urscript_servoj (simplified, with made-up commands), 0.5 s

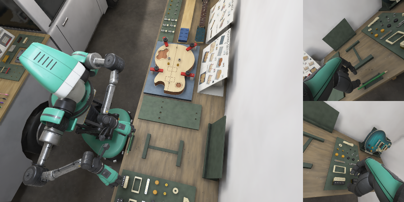R joints 116 92 -87 119 71 -86 51, 453 -416 207, 0 1 -100, 91 -42 0, 28, tips 15 25 124, 21 68 125, 4 69 125, -12 69 122, -27 71 109. L joints 124 -5 -104 94 78 -78 101, 432 -170 131, 0 0 -100, -100 1 0, 6, tips 20 -30 125, 21 -62 125, 5 -40 64, -12 -73 121, -24 -74 109. Torso joints 233. Base. Camera 744 -434 1303, -16 40 -90, 97 22 -8
right: servoj([2.0260, 1.5982, -1.5156, 2.0849, 1.2441, -1.4974, 0.8863])
right: rq_move(181)
right: set_thumb([0.015, 0.025, 0.124])
right: set_index([0.021, 0.068, 0.125])
right: set_middle([0.004, 0.069, 0.125])
right: set_ring([-0.012, 0.069, 0.122])
right: set_little([-0.027, 0.071, 0.109])
left: servoj([2.1614, -0.0921, -1.8072, 1.6329, 1.3564, -1.3650, 1.7650])
left: rq_move(240)
left: set_thumb([0.020, -0.030, 0.125])
left: set_index([0.021, -0.062, 0.125])
left: set_middle([0.005, -0.040, 0.064])
left: set_ring([-0.012, -0.073, 0.121])
left: set_little([-0.024, -0.074, 0.109])
set_torso([0.233])
set_base([0.000, 0.000, 0.0000])

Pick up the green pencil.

right: servoj([2.0288, 1.5985, -1.5127, 2.0851, 1.2464, -1.5008, 0.8850])
right: rq_move(180)
right: set_thumb([0.015, 0.025, 0.125])
right: set_ring([-0.012, 0.070, 0.122])
right: set_little([-0.028, 0.072, 0.109])
left: servoj([1.8092, -0.0861, -1.7759, 1.6281, 1.0107, -1.4665, 1.7952])
left: rq_move(241)
left: set_thumb([0.020, -0.030, 0.124])
left: set_middle([0.005, -0.040, 0.063])
left: set_ring([-0.012, -0.072, 0.120])
left: set_little([-0.026, -0.083, 0.110])
set_torso([0.231])
set_base([0.000, 0.000, 0.0003])
